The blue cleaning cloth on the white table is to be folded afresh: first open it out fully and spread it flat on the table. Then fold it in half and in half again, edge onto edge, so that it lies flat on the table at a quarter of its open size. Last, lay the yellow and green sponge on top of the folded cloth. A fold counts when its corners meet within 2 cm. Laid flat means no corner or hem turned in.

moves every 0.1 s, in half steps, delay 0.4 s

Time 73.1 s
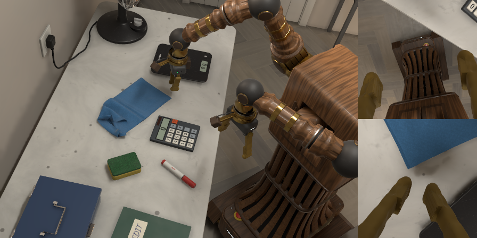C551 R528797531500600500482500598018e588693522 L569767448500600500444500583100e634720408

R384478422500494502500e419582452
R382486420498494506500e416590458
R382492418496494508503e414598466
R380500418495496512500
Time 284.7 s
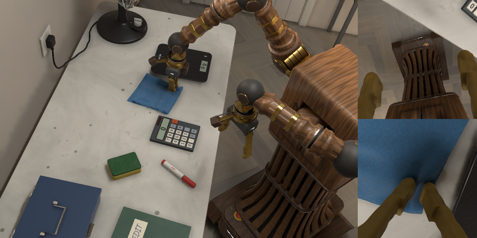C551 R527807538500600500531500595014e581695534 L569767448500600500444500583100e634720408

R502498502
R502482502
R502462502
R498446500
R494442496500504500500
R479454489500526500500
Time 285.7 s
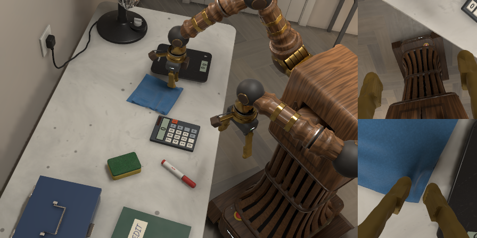C551 R526798537500600500534500594018e585692533 L569767448500600500444500583100e634720408

R440502465500582500500
R438502467500582502500
R438502465500582502500
R438502467500584502500
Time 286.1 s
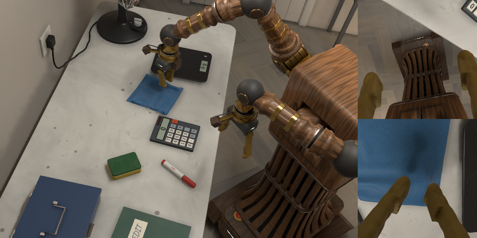C551 R518796533500600500569500573021e581697524 L569767448500600500444500583100e634720408

R440502465500584502503
R440502467500584502500
R440502467500582500500
R440502467498582500500
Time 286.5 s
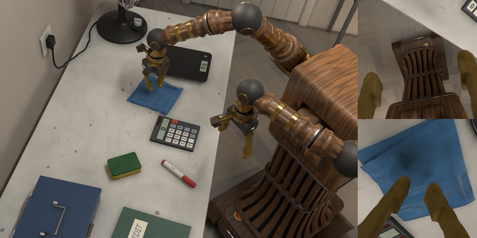C551 R507797527500600501594499534021e575705515 L569767448500600500444500583100e634720408

R444504469498578502500
R461502478500558502500
hold
hold
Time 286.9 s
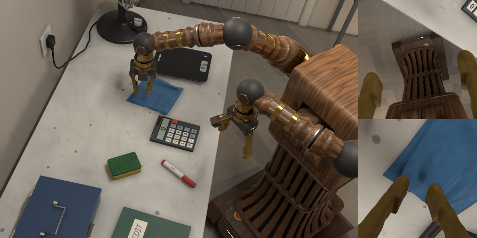C551 R497797522501600501599499488024e569715510 L569767448500600500444500583100e634720408

hold
hold
hold
R500514502496506492492
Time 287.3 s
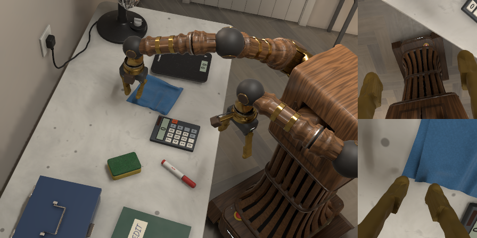C551 R491798519501600501593500463024e566720509 L569767448500600500444500583100e634720408

R498530504491512484490
R496538508491514482500
R498536508493512486500
R502526504
R504520502
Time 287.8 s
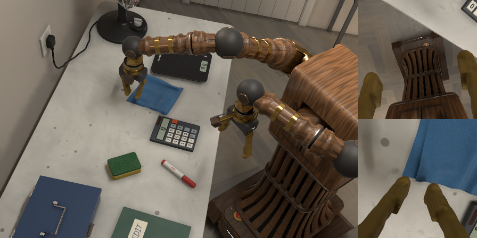C551 R491801519505600498591494460014e564723511 L569767448500600500444500583100e634720408

R504512502
hold
hold
R506500502
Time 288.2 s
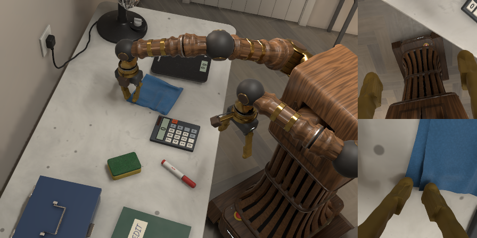C551 R490805519510599496589489456014e560728514 L569767448500600500444500583100e634720408

hold
hold
hold
R506502500
R506508500
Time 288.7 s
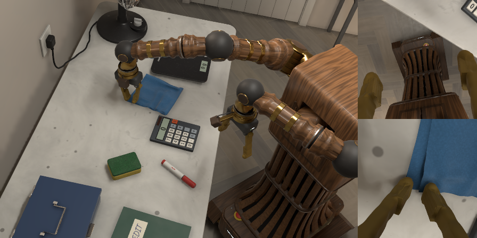C551 R490806520510599496589489456014e559728514 L569767448500600500444500583100e634720408

R506512500
R506510502
R506508502
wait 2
R506504502
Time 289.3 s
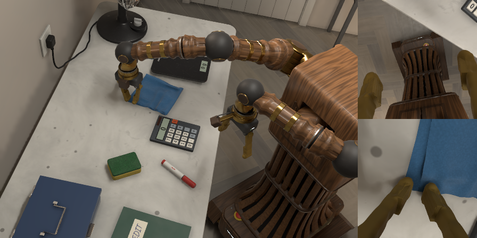C551 R490807519510599496589489456014e559729514 L569767448500600500444500583100e634720408

hold
R506502502
hold
hold
hold
R504504502
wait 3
R506504502500500500493
R506504502500500500493
R506504502500500500495
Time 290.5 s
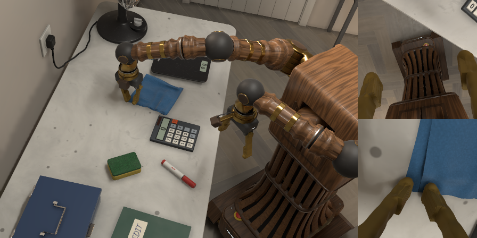C551 R490807519509599496589490456014e559729514 L570767448500600500444500583100e634720408

hold
hold
hold
hold
hold
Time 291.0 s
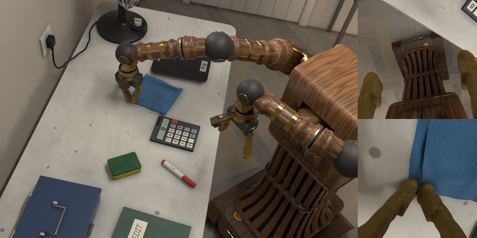C551 R490808519510599496589490456003e559729514 L569767448500600500444500583100e634720408

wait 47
R504500502
R506494500
R508486500
R514476497
R518470497500500500495
R522472495
R526478493
R526486493
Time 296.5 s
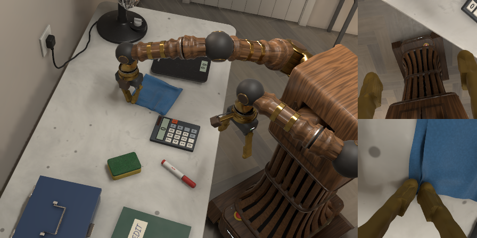C551 R491806519510599496589489456002e560728513 L569767448500600500444500583100e634720408

R524490493
R518496495
R512498497
hold
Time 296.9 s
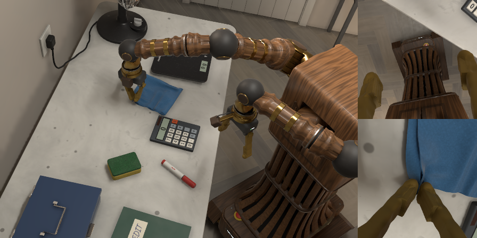C551 R494803518510599496589490456001e563723512 L569767448500600500444500583100e634720408

hold
hold
hold
hold
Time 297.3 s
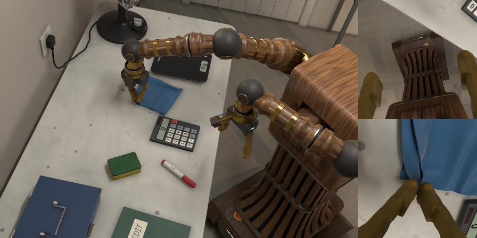C551 R496802517510599496589489456001e564722510 L569767448500600500444500583100e634720408

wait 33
R506496500
R512490499
R520482499
R524478499
R524478499
R516484501
hold
R506496502
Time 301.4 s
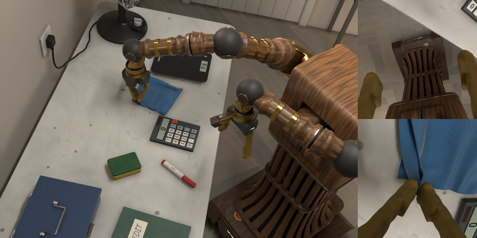C551 R497801517510599496589490456001e566720509 L569767448500600500444500583100e634720408

hold
hold
hold
hold
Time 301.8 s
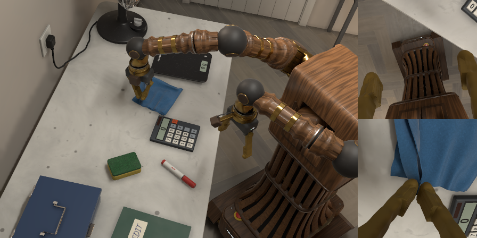C551 R499798517510599496589489456001e567718509 L569767448500600500444500583100e634720408

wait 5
R504498502508508498500
R506496502518516493500
R508496500525522489500
R508496502529524486500
R508496502529524486500
R510496501529524488500
R512496501529524488500
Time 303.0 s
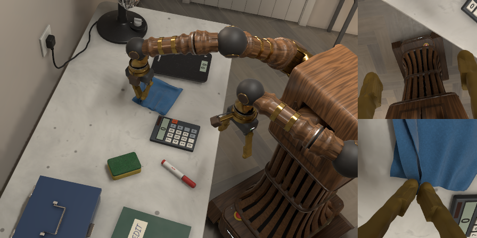C551 R500798517512599501587490451001e567720507 L569767448500600500444500583100e634720408

R512496501529526486500
R512496501529526486500
R510496501527524487500
R512498501520518491500
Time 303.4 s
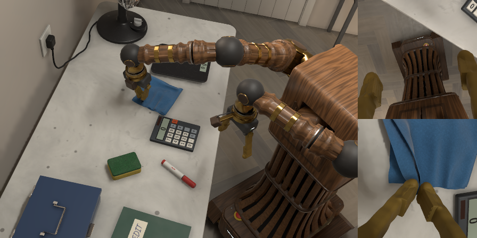C551 R500798517520597515578493438001e565727503 L569767448500600500444500583100e634720408

R510498501
hold
R508498504
hold
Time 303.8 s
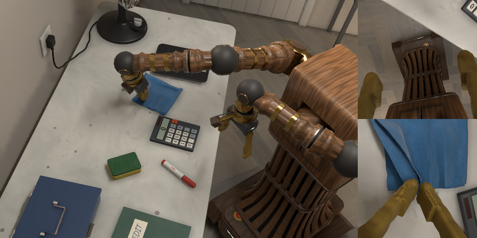C551 R501797517530592527569498427001e562735504 L569767448500600500444500583100e634720408

hold
hold
hold
hold
hold
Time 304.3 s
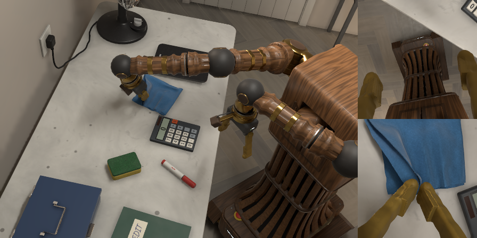C551 R501797517532590528567500425001e561735504 L569767448500600500444500583100e634720408

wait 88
R504502504492492504500
R500504504483484511500
R498504504475478513500
R496506504473474515500
R496506502473474515500
R496504504473474517500
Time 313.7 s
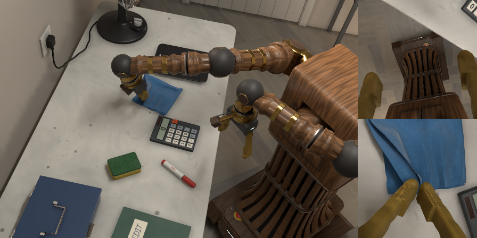C551 R501797517530592526569498428001e562734504 L569767448500600500444500583100e634720408

R496504504471474516500
R496504504471474516500
R494504504473474515500
R494506502475476515500e489498523
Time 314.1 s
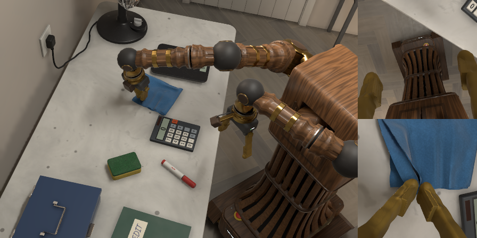C551 R499799517517598514580494440001e565726504 L569767448500600500444500583100e634720408

R490512505481482511500
R484522509
R482526509
R484526509
